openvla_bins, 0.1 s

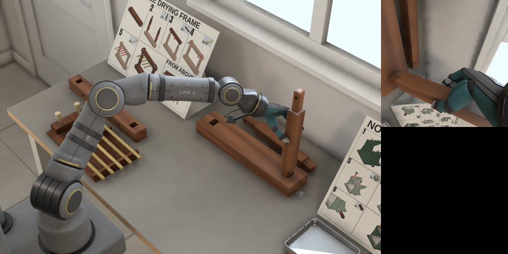R 271 23 1617, 53 85 -1, 73 -45 52, 29, tips 13 15 104, 18 56 105, 3 57 105. Base. Camera 1280, -2 -74 -67

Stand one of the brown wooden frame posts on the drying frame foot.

128 129 129 128 128 128 43 128 128 128 128 128 128 128 128 128 128 128 128
